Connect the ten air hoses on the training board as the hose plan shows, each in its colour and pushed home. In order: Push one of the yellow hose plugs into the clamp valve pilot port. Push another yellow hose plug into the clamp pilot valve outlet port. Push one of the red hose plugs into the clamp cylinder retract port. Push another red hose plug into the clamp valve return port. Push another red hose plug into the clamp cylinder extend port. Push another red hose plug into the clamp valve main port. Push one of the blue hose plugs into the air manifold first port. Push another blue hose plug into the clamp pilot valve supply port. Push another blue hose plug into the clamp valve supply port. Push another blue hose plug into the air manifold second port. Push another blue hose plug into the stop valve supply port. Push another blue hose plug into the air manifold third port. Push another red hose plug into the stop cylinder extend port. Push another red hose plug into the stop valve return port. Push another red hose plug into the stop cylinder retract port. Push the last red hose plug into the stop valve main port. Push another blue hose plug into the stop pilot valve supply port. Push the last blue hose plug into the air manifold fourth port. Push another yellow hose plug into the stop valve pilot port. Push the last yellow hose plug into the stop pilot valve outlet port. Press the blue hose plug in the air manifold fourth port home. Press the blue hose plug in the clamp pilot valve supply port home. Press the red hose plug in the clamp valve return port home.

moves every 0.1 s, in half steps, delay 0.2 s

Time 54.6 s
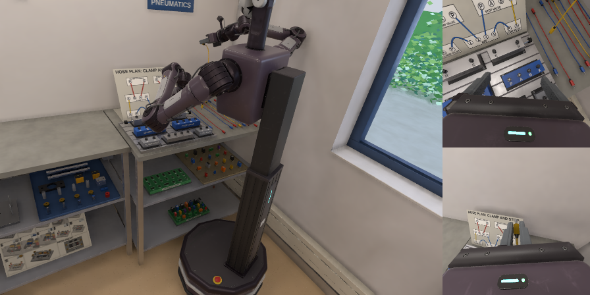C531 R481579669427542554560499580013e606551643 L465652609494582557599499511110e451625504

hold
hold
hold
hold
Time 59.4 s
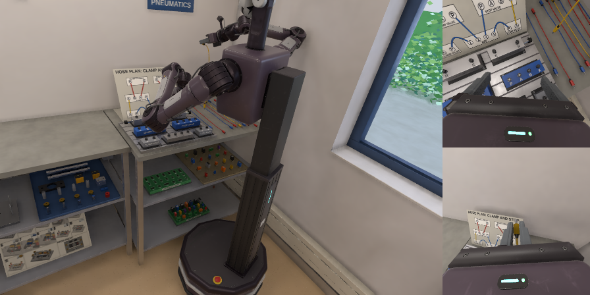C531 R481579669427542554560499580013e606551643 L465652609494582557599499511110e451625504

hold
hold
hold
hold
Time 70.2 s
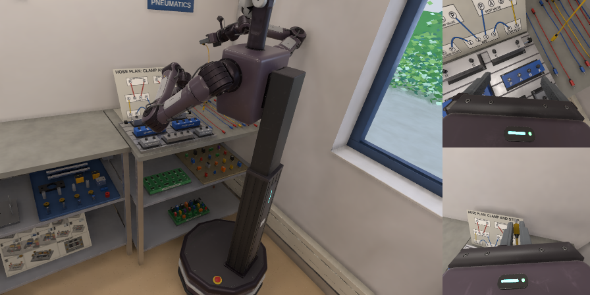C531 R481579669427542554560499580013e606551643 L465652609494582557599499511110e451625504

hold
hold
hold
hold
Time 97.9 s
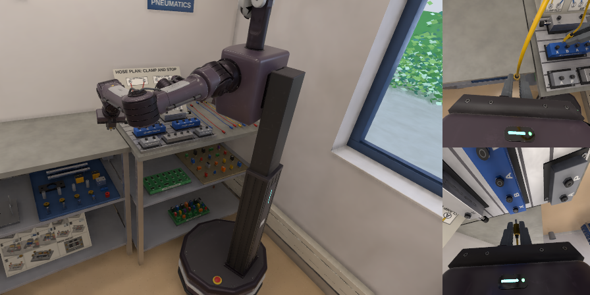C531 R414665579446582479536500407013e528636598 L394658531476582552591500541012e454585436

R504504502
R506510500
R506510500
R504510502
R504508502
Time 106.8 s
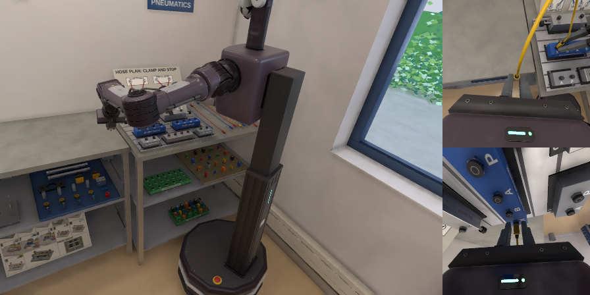C531 R414675578447582479536500407022e530637600 L395658531476582552591500541012e454585436

R511482503
R520470507
R527456508
R531444513500498503500
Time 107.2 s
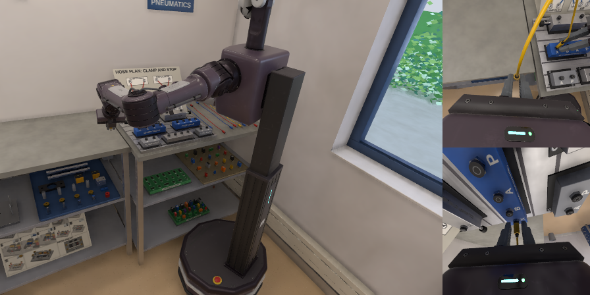C531 R415673579447582479536500407022e531637600 L394658531476582552591500541012e454585436

R531438528503494506500
R532442544505488512500
R530454554511482517500
R530466557515478522500 L504498502
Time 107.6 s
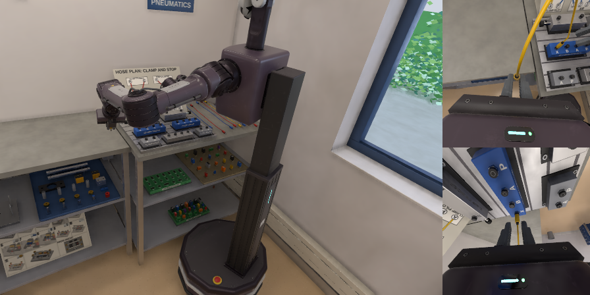C531 R421662582445581479538502407022e533639599 L395658531476582552591500541012e454585436

R533470559516478523500 L510498505500496500500
R537470558517478522500 L515500508500494500500
R539472554522478521500 L521500511500494500500
R540474553523480519500 L523500514500492500500
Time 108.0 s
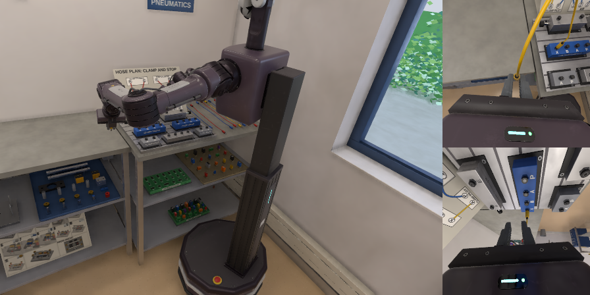C531 R427654594436574478549517415022e540640606 L395658532476582552591500542012e454585436

R542478554523480519500 L528500515500492500500
R541480557525482518500 L530502518500492500500
R544482554526484517500e553500522 L532502520500492500500
R549482550526484517500 L535500520500492500500
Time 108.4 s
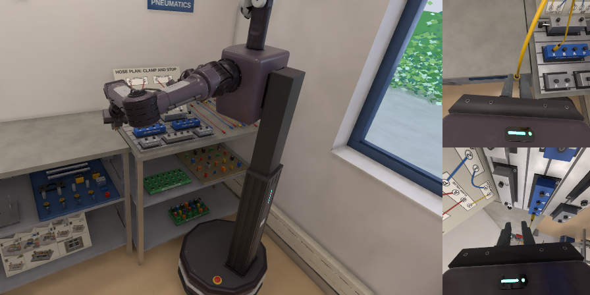C531 R436648606429567480558539429022e552641614 L400658534473582551588500547012e454585435

R549484550528484515500 L536500519500490500500
R549484550530484515500 L536502519500490500500
R552486548532486514500 L537502520501490501500
R552488545532488511500e561492507 L539502521501492501500
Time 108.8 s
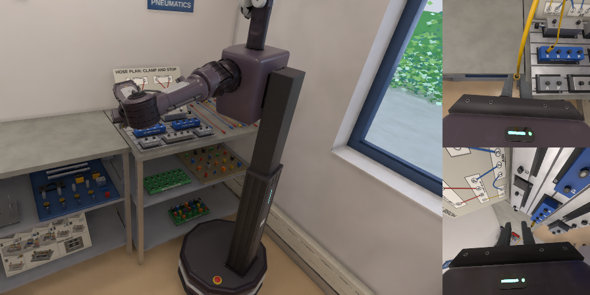C531 R447645617423562484560560447022e565640619 L407659539470582549585500553012e454587436

R549490545532490511500 L537502520500492500500
R545490546534490510500 L533502518500490500500
R546494544534490507500 L530502518500490500500
R548498543534492507500 L530502518500492500500
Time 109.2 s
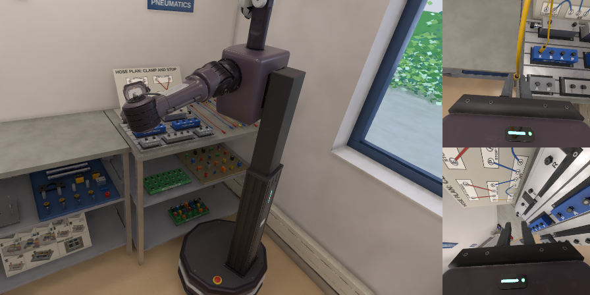C531 R458642627419558491558576470022e580638621 L415660543466582547581500559012e453591438

R548500543534492507500 L529504517499492501500
R549500545535492506500e553486484 L526504517500492500500
R546500544535494506500 L521504514500492500500
R542504543535496503500 L517504509500492500500
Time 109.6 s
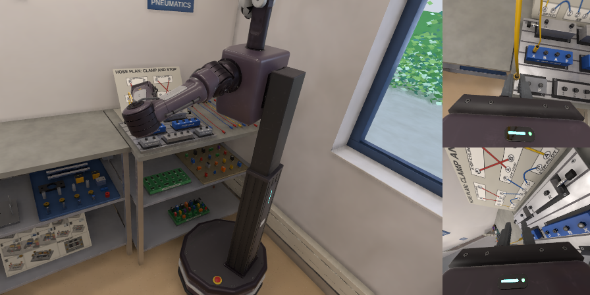C531 R468642636416555500555584495022e593634620 L421661547463582544577500564012e452597441

R539506543535496500500 L518506508
R538508544537498499500 L518510508500496500500
R538510544536498497500 L517512506500496500500
R536512545537498496500 L517514506500496500500
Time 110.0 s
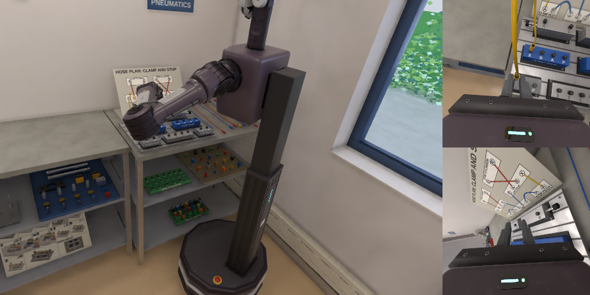C531 R477643646415552511553582520022e604631616 L425662550461582542573500568012e451601444

R532514547536500494500 L514516506
R526518546534502493500 L513518505500498500500
R521520549534502490500 L510518505500496500500
R516520550535504487500 L507516505
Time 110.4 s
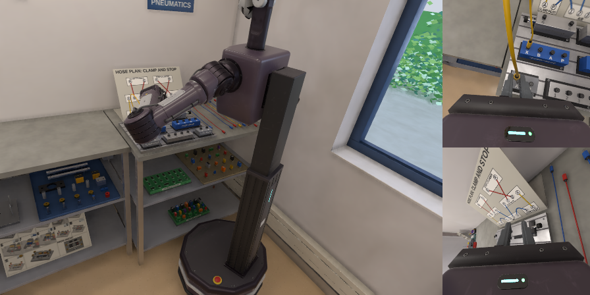C531 R485647656417550524555572542022e611628612 L428665552460582541571500570012e452605446

R513524553533504483500 L505512506500498500500
R506528554532506482500e487506512 L504508504
R498530557529506481500 L503504500
R490532558526508478500
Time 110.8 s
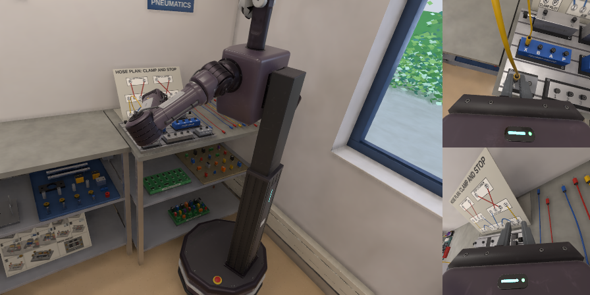C531 R488652667422550538562553558022e613626613 L430669553459582540570500572012e452608448

R486532559527508476500
R480536559524508473500
R476538560521510473500
R473538557518512472500
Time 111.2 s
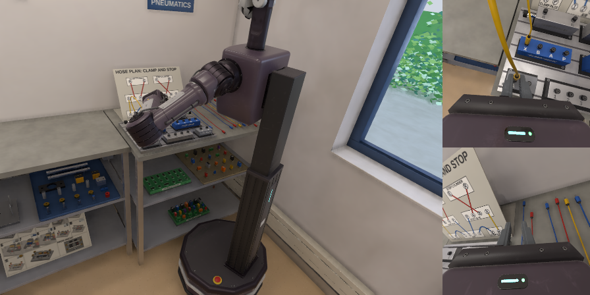C531 R487660681433552553572528563022e606628619 L430670553459582540570500572012e452608448

R471544551514510477500e428516525
R468550545508508482500
R470556538505504490500
R476552533
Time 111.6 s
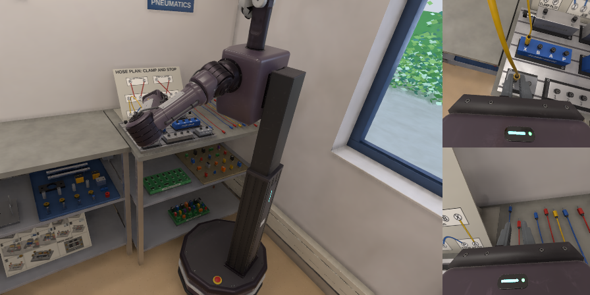C531 R481670694449557565580504559022e593630626 L430670553459582540570500572012e452608448

R482540522
R487526512
R494512505
hold
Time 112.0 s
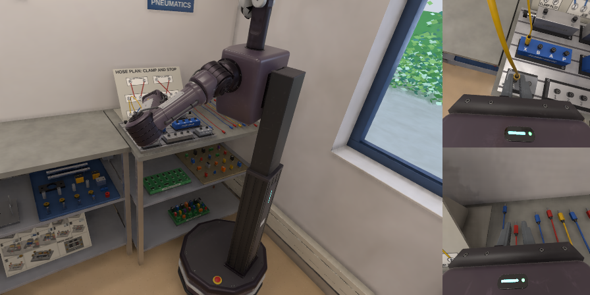C531 R475681702453558567581499558022e582632628 L430670553459582540570500572012e452608447

hold
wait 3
R500498497
R499498496 L499500499
hold
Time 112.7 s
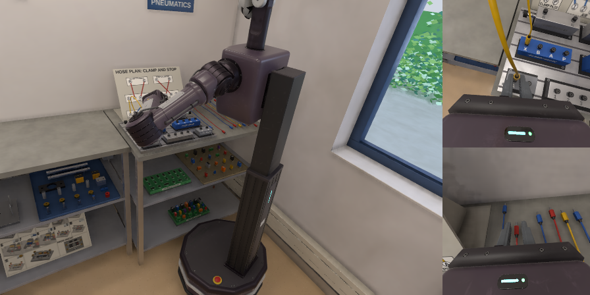C531 R474683703453557567581499558022e580633628 L430670553459582540570500572012e452608447

hold
hold
L502502496
L500506494
L500510494
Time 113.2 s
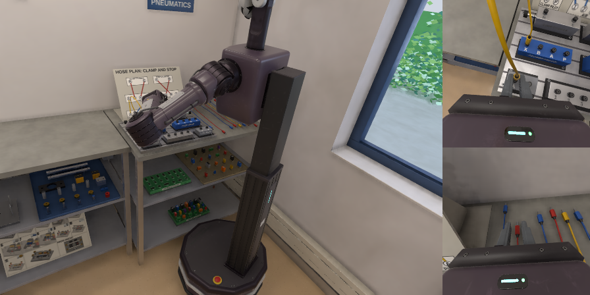C531 R474683702453557567581500558022e580633628 L429670553459582540570500572012e452608447

L502512496
L503512494
L503510497
L501508499
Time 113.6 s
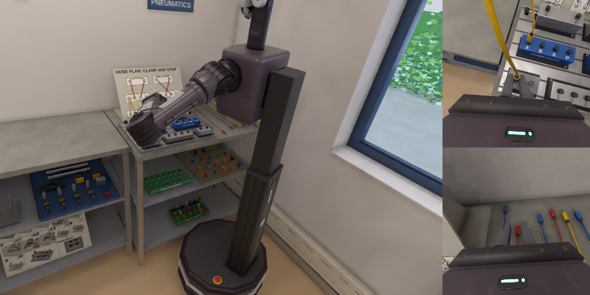C531 R474683702453557567581500558022e580633628 L429672552459582540570500572012e453608447

L501504499
L501502499
L503504500
L503506500
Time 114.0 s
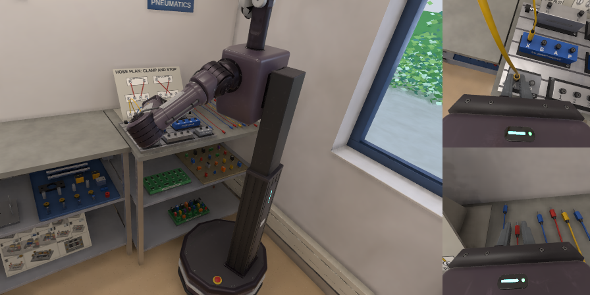C531 R474683702453557567581500558022e580633628 L429674552459582540570500572012e453608446

L501508499
R501500499 L500508497
L501500499500500500500
R500498500
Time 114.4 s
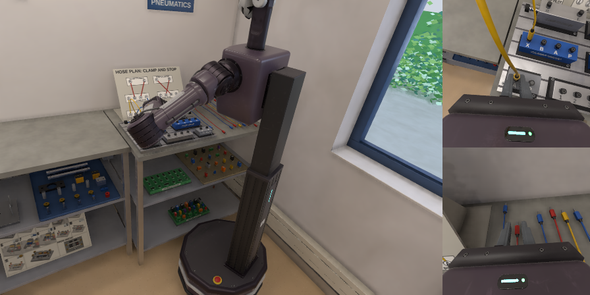C531 R474683702453557567581500558022e580633628 L429675552459582540570500572012e454608446

L499498499
hold
hold
hold
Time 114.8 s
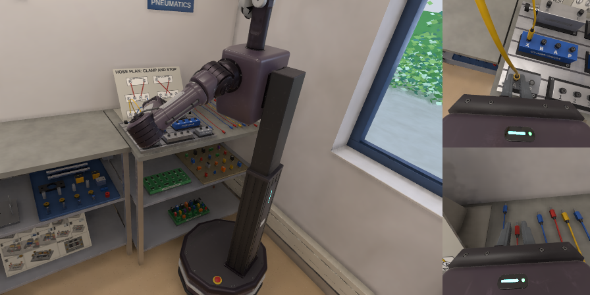C531 R474683703453557567581500558022e580633628 L430675552459582540570500572012e454608446

hold
L500502497
L500506497
L500508497
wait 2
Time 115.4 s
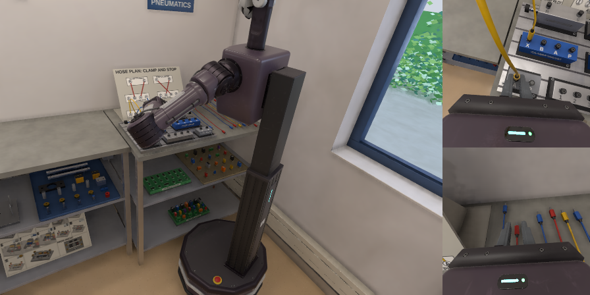C531 R474683703453557567581500558022e580633628 L429675552458581541570500572012e454608446

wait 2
R500498497 L500506497
hold
L497506494
hold
L497506497
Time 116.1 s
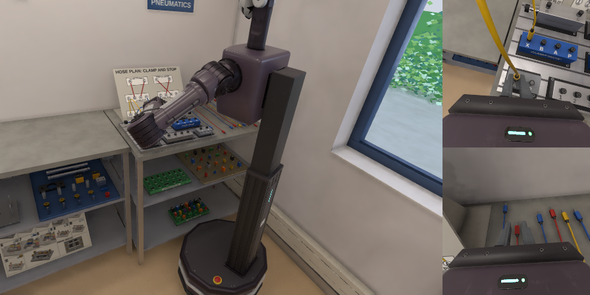C531 R474683702453557567581500558022e580633628 L430675552459581541570500572012e454608446

L496506498
hold
L496508498
L497506500
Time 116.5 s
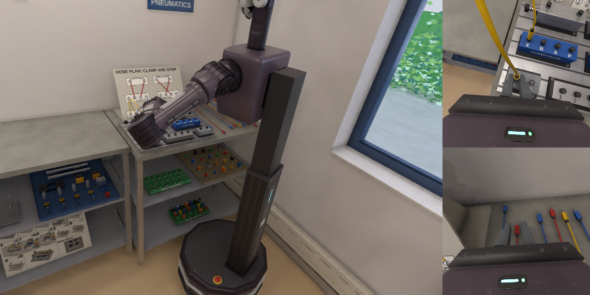C531 R474683702453557567581500558022e580633628 L430675552459582541570499572012e454608446

hold
L500506500
L499506499
L500506497
L502506496
hold
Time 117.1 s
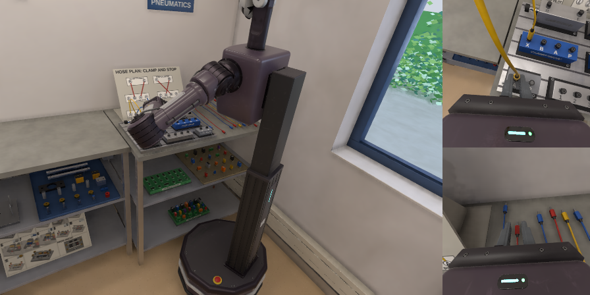C531 R474683702453557567581500558022e580633628 L430675552459582540570500572012e454608446

L499506496
hold
L500504494
L502506496
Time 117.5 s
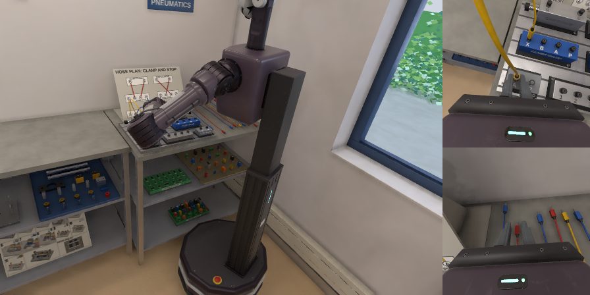C531 R474683703453558567581500558022e580633628 L430676552459582541570499572012e454608446

L502508496
L502510496
L502510496500500500500
L500510497
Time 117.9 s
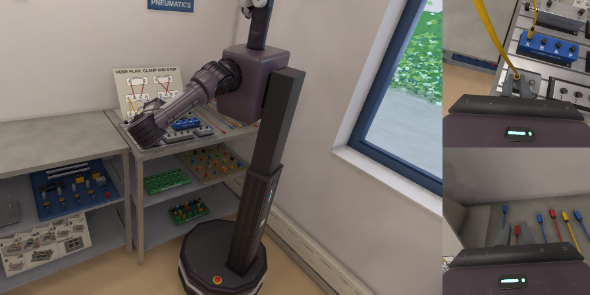C531 R474683703453557567581500558022e580633628 L430676552459581541570500572012e454608445

L500512497500500500500
L500514497500500500500
L500514497500500500500
L500514497
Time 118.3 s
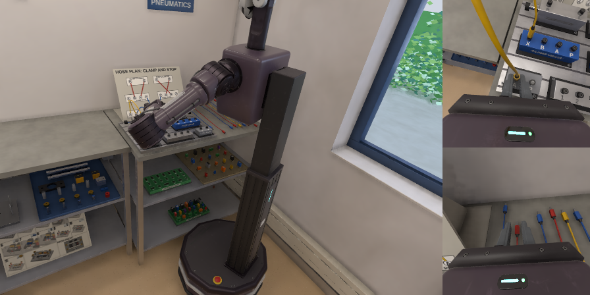C531 R474683702453557567581500558022e580633628 L430677552458581542570499572012e454608445

L500514497
L500516497499500501500
hold
L502512496500500500500
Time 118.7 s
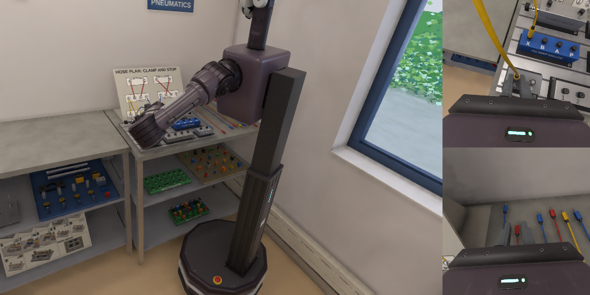C531 R474683702453557567581500558022e580633628 L430677552458580542570499572012e455608445

hold
L502514496
L500500500500500500500
hold
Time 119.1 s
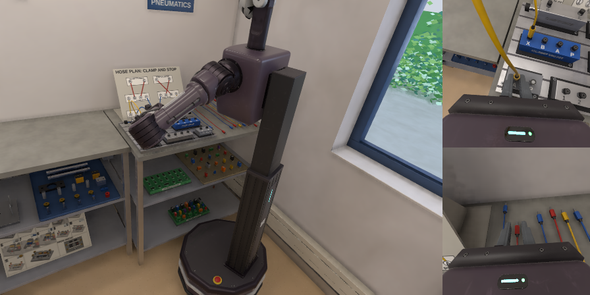C531 R474683702453557567581500558022e580633628 L430678552456579543569500572012e455608444

hold
hold
hold
hold
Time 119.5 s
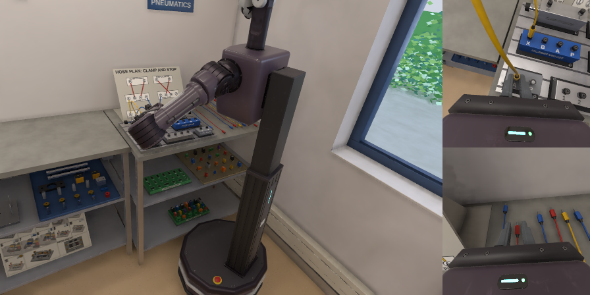C531 R474683702453557567581500558022e580633628 L430678552456579542569500572012e455608444

L500498497
L500496497
hold
L500494497
hold
L501498499500500500500
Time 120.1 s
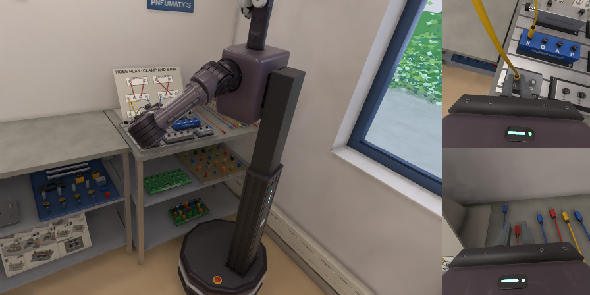C531 R474683703453558567581500558022e580633628 L430678552457579543570499572012e455607444

L500498497
L500498497501500501500
hold
hold
hold
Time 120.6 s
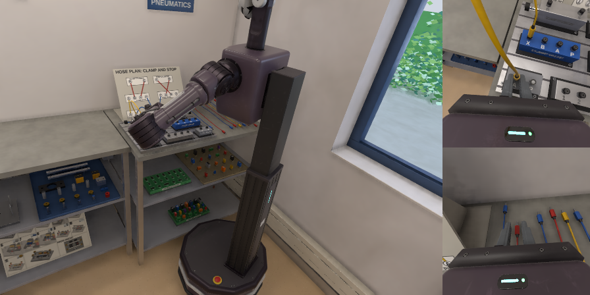C531 R474683702453557567581500558022e580633628 L430678552457579543570499572012e455607444

L500498497500500500515
L500498497500500500509
hold
hold
hold
